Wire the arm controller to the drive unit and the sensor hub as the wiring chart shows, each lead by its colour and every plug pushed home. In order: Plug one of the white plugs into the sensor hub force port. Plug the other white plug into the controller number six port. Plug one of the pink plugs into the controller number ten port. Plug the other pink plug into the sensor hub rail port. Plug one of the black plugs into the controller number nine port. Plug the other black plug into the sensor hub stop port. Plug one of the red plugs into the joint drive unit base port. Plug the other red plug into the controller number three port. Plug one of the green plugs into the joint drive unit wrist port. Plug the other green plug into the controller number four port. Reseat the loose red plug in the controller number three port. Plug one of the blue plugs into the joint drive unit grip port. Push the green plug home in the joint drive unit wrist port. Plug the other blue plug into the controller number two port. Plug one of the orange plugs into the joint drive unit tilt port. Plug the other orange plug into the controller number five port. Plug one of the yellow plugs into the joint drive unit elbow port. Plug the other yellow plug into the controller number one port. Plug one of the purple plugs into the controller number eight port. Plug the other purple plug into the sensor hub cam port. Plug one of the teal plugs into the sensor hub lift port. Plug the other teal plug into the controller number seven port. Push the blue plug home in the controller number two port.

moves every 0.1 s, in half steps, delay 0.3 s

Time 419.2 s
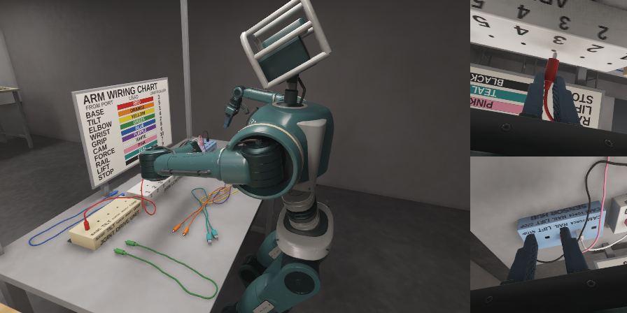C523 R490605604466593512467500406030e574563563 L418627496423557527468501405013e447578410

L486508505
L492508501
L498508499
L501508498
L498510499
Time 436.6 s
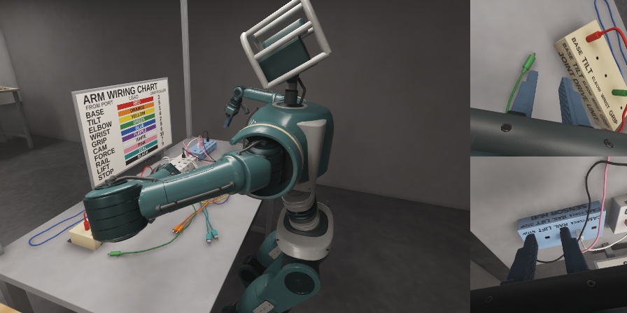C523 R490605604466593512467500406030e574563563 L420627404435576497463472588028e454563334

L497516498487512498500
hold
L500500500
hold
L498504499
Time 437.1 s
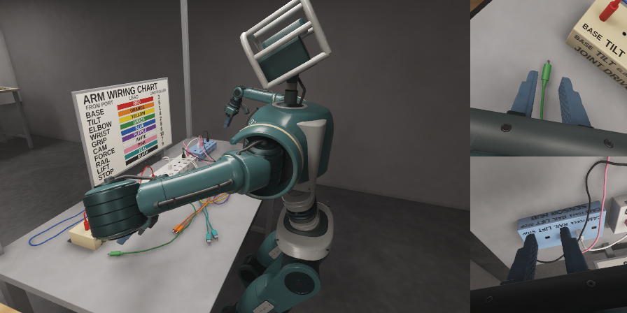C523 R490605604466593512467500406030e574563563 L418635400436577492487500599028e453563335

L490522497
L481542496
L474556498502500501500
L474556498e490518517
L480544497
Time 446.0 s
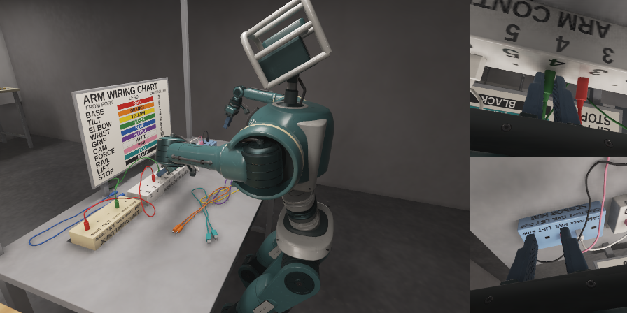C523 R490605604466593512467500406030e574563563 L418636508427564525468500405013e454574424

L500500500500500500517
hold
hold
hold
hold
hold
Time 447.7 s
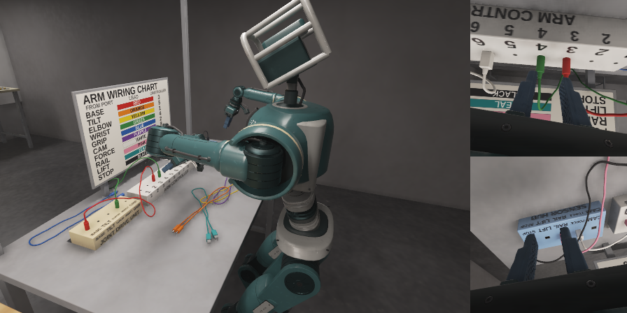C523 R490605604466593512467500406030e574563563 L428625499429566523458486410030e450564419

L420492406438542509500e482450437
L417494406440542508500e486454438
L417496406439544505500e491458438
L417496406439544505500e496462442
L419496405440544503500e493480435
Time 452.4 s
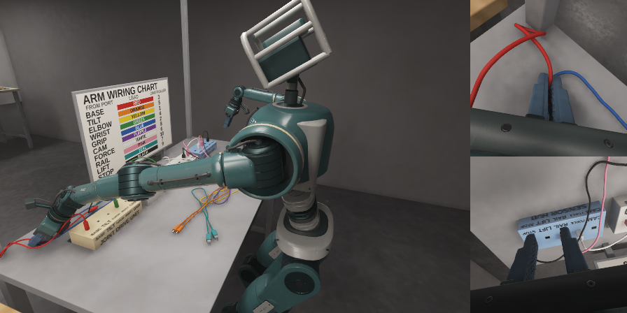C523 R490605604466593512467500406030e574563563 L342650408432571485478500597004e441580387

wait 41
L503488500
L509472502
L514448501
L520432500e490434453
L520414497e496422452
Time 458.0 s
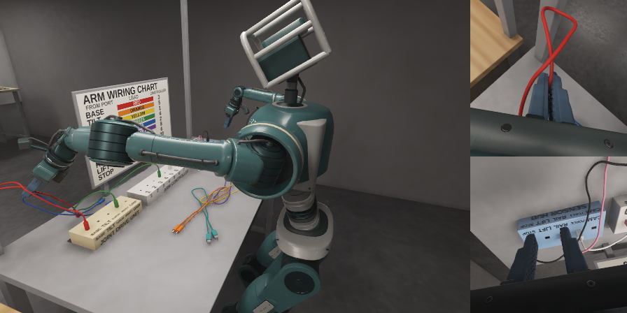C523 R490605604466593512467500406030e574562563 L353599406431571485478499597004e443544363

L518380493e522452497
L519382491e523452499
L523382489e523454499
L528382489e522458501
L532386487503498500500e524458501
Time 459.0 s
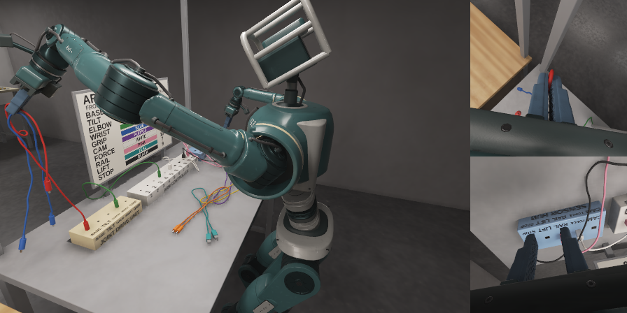C523 R490605604466593512467500406030e574562563 L366538401433573486477497597004e455520359

L558496486556468472500e512508464
L564504485557464467500e512512457
L566506484555464463500e512516454
L565506483554464461500e512520454
L563506482551464458500e512522457
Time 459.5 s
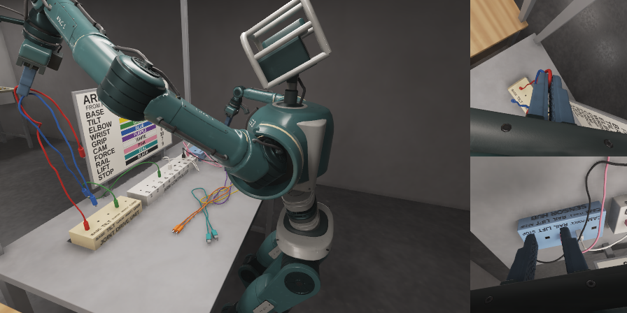C523 R490605604466593511467500406030e574563563 L379528397448585504456469584004e459518352

L562510484545466456500e512526457
L560518487539468457500e515530454
L556540489531476465500
L551562488522482474500
L549586491512490484500
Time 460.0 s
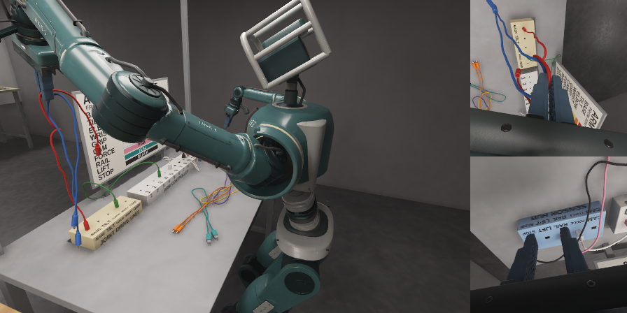C523 R490605604466593511467500406030e574563563 L396530392473591533420460546004e462524340

L546604495506494489500
L547612497503494490500
L550612497502492487500e535554453
L551608498503488480500
L553604499502482474500
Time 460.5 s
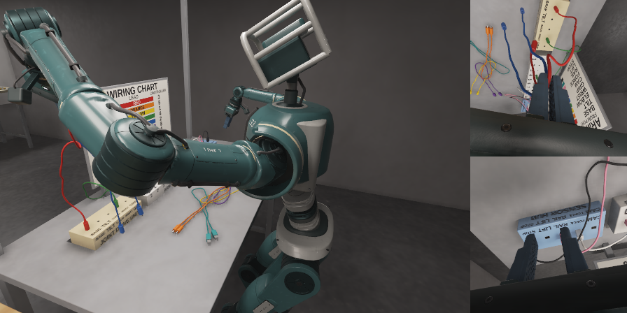C523 R490605604466593511467500406030e574563563 L410548390486588545408472526004e468538324

L556604502501480468500
L559604504499478467500
L562602506499478467500
L566600509499478467500
L567598507501480468500
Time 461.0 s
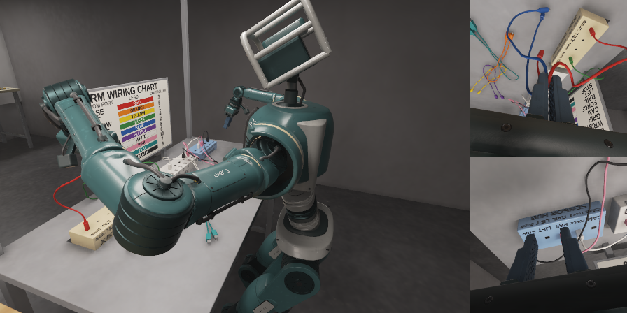C523 R490605604466593511467500406030e574563563 L423577390497589546401490513004e476551314

L568598506504482471500
L570596510509488477500
L573594512515494484500
L573592512520498487500
L573590509523498489500
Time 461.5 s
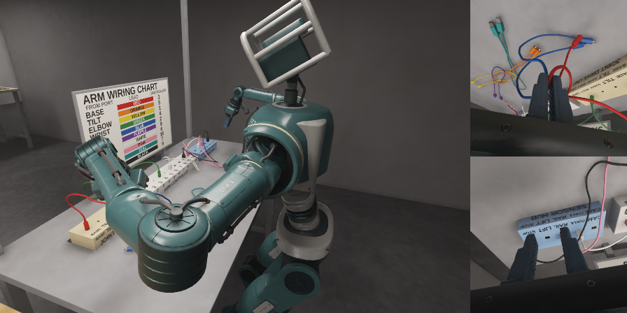C523 R490605604466593512467500406030e574562563 L440603391514587547402519494004e483560310

L573592509524500491500
L572592511525500493500
L569586511522500494500
L562574506519500494500e489494502
L550558503515500494500e482494504
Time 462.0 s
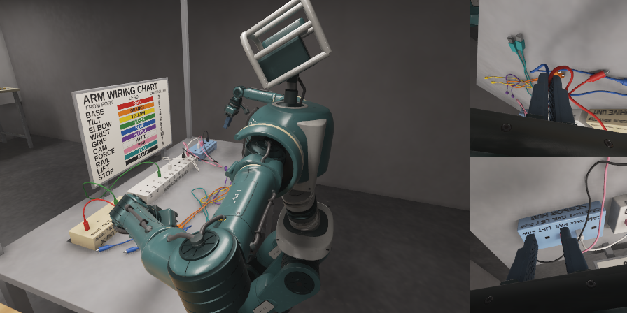C523 R490605604466593512467500406030e574562563 L460628394522575562405532496004e495565305

L534542501511500496500e482498504
L519522501e489502502
Le496500499
hold
hold
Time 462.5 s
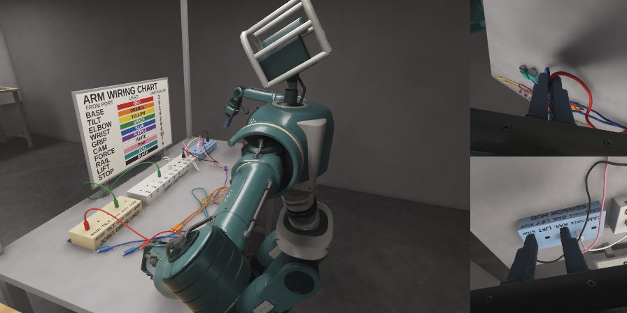C523 R490605604466593512467500406030e574562563 L474646396526563573407537501004e493565306

hold
hold
hold
hold
hold
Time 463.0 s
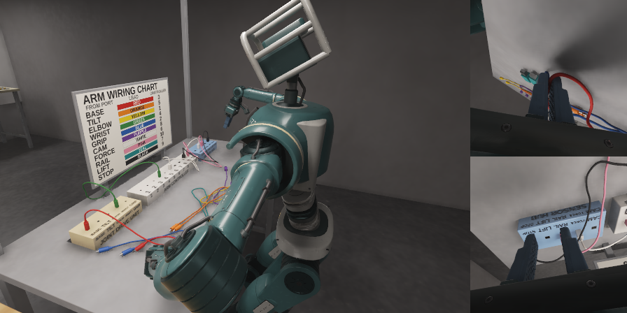C523 R490605604466593512467500406030e574562563 L475646396526562574407537502004e492565306

hold
hold
hold
L500500500500500500526
hold
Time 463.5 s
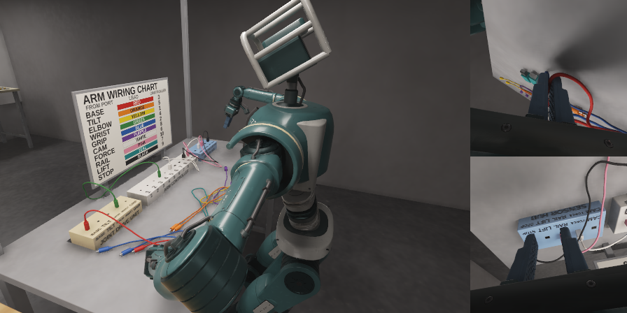C523 R490605604466593512467500406030e574562563 L475646396526562574407537502004e492565306

hold
hold
hold
hold
L500498497
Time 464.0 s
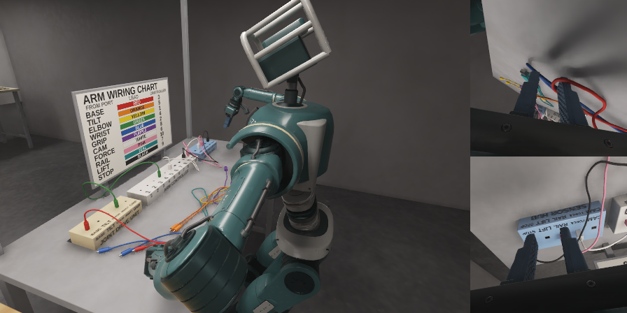C523 R490605604466593512467500406030e574562563 L475646396526562574407537502029e492565306

L496492489
L491482481
L487472473
L484462471
L477450473
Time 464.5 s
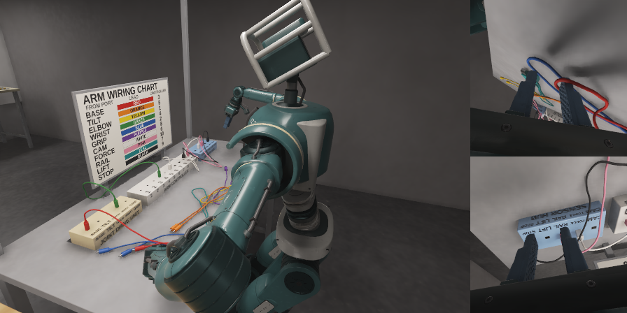C523 R490605604466593512467500406030e574562563 L475646395526562574407537502030e493565306

L471442479
L470440487
L472446494
L477456498
L483470500
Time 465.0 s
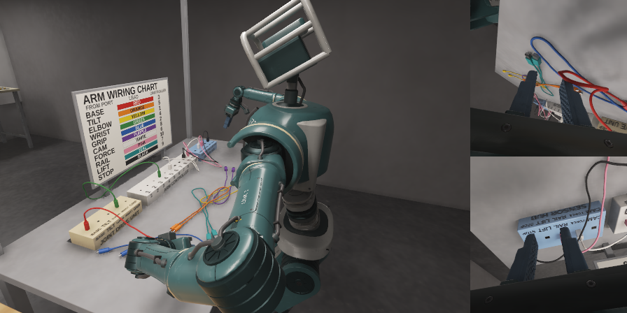C523 R490605604466593512467500406030e574562563 L469633388526563573407537501030e503563303

L490486500
L497496500
hold
hold
L497502508488496496487
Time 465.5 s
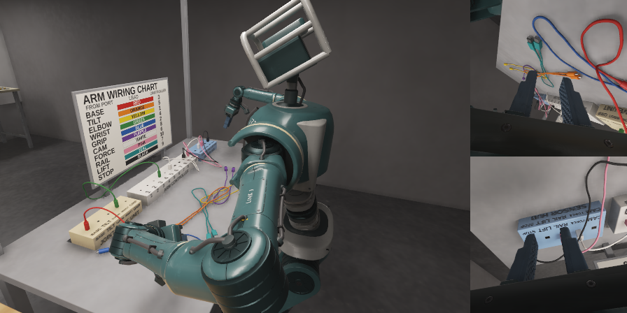C523 R490605604466593512467500406030e574562563 L464625387526563573407537502030e505563303

L494502518473492493500
L490502527457490491500
L489502532446486489500
L487504535437480491500
L485504536430474493500
L484506535428472496500
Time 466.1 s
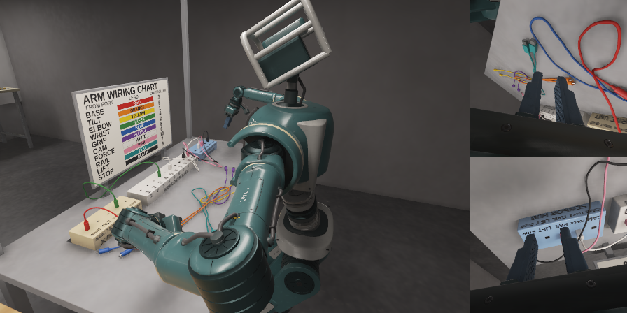C523 R490605604466593512467500406030e574562563 L463625391526573563409540491017e499563304

L483510532430470500500
L488524523435472504500
L492536514442474504500
L496538505454480505500
L499532502466486505500
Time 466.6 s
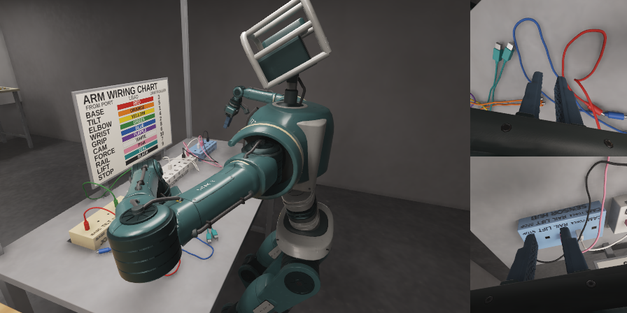C523 R490605604466593512467500406030e574562563 L460626400521597514417526450017e467564320

L500518500483492502500
hold
hold
L500500500
L500504500
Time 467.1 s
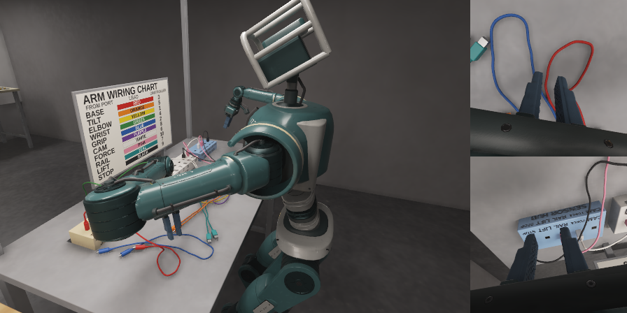C523 R490605604466593512467500406030e574562563 L458634402518597481426500433017e451566338

L505524494500502500500e501504498
L511548486499506502500e502512497
L513564482499506502500
L512568484500506500500
L506552489
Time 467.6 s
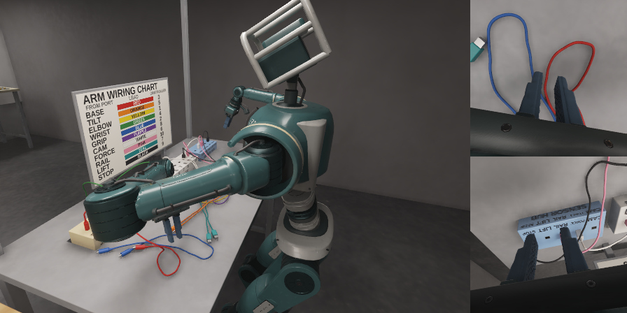C523 R490605604466593512467500406030e574563563 L459638401518597481426500433017e451567338

L504532495
L501514498
hold
L500502500
L500502500500500500483
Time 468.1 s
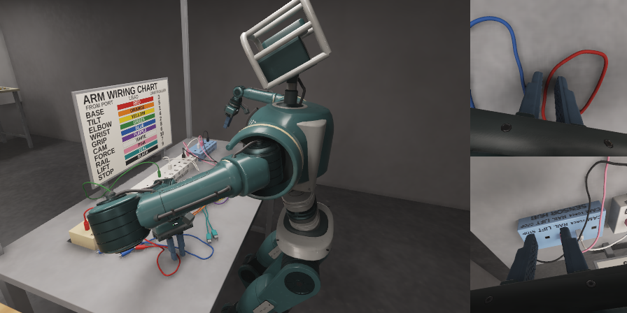C523 R490605604466593512467500406030e574563563 L461651398517597480423500436017e452572338

hold
hold
hold
hold
hold
hold
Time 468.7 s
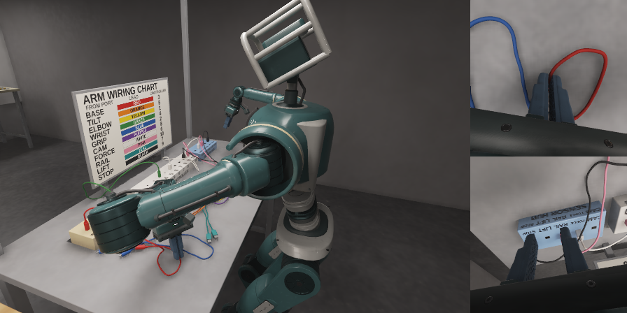C523 R490605604466593512467500406030e574563563 L461651398517597480423500436004e452573338

hold
L500482500500502500500
L501460498500506500500
L500438500500510500500
L498424503500514500500
L496410505500516500500e499458494
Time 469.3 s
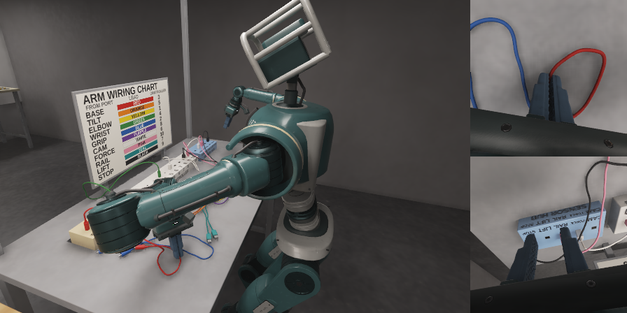C523 R490605604466593512467500406030e574563563 L461648398516597480423500437003e452572337

L494404511502518501500e496454502
Re500498500 L488414523502524501500e488458516
L480430537500530500500
L467450558500538500500
L455466574502546501500
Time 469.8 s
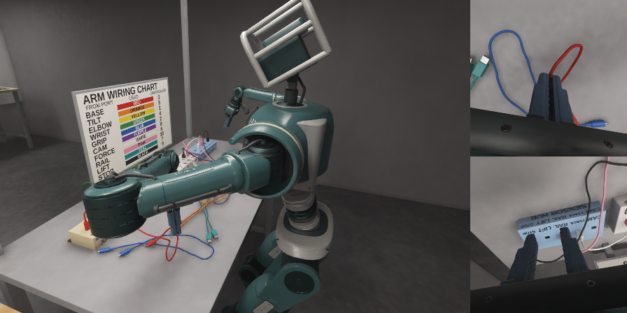C523 R490605604466593512467500406030e574562563 L460627399512597479415500448003e453563336

L451480583502552501500
L450488585500552500500
L451496583499548502500
L454504575499544502500
L463522560499534502500e488502563
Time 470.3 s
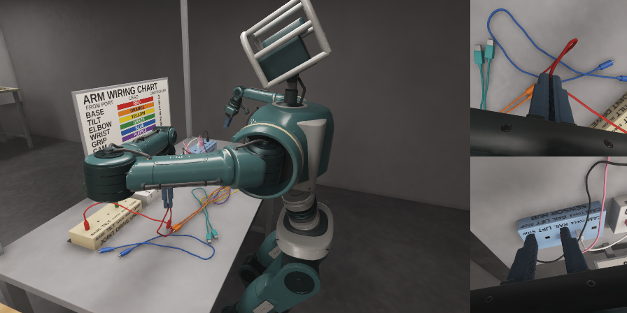C523 R490605604466593512467500406030e574562563 L451616414505597477402500480003e444557352

L473542543499522502500
L483562527499512502500
L490576517
L493582512
L496582512502500501500
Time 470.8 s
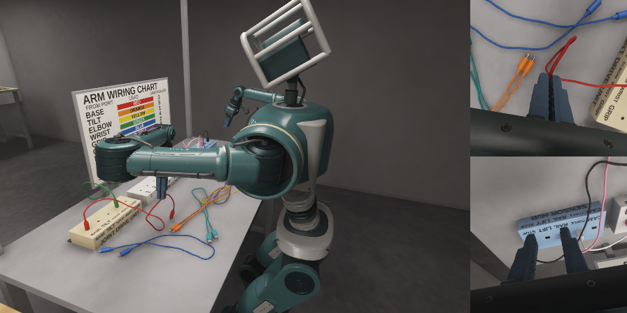C523 R490605604466593512467500406030e574563563 L441621433496597474401500516003e440558371

L496578512
L494570511
L497554508e502522514
L496536505
L499518502
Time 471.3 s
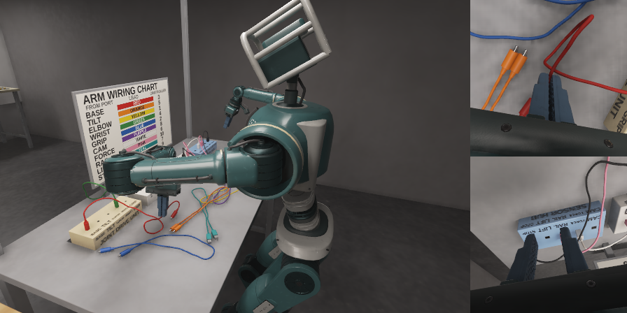C523 R490605604466593512467500406030e574563563 L439642436495597474401500517003e439569377

hold
L500500500
L500500500
hold
hold
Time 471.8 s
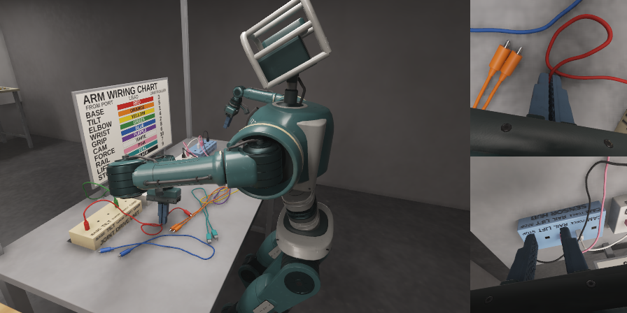C523 R490605604466593512467500406030e574562563 L439649437495597475402499517003e440573379

L496500502501488498500
L490500503503474500500
L486502502502460501500
L482504501500450500500
L480504503500446500500
L479504505500448500500
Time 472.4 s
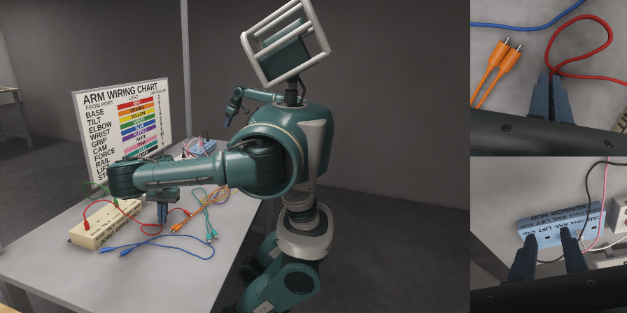C523 R490605604466593512467500406030e574562563 L438649438498597475400500509003e440573379

L482502504498456499500
L488502503498468499500e500500507
L494502501500484500500
hold
hold
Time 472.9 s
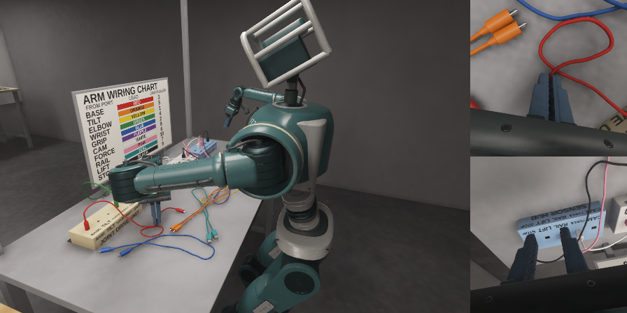C523 R490605604466593512467500406030e574562563 L433650438509597476407500465003e440576380

L500500500500500500500
hold
hold
L500500500500500500527
hold
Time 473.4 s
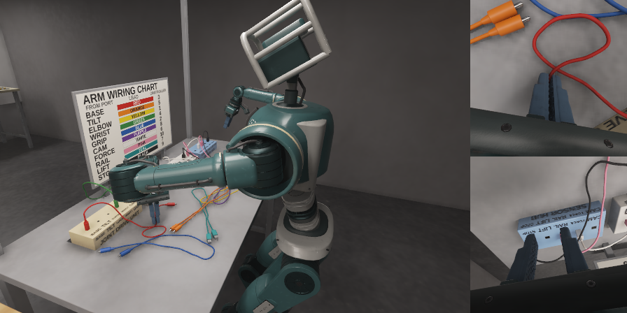C523 R490605604466593512467500406030e574563563 L432650438510597477409500458003e440576380

hold
hold
hold
hold
L500494500
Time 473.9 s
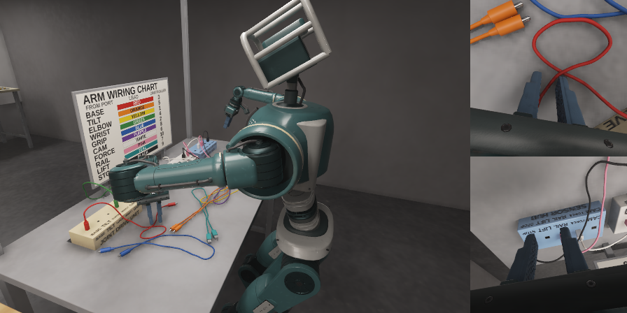C523 R490605604466593512467500406030e574563563 L432650438511597477409500458024e440576380

L500482503
L498464506500498500500
L497448510500496500500
L498436513501488498500
L498432516504476498500
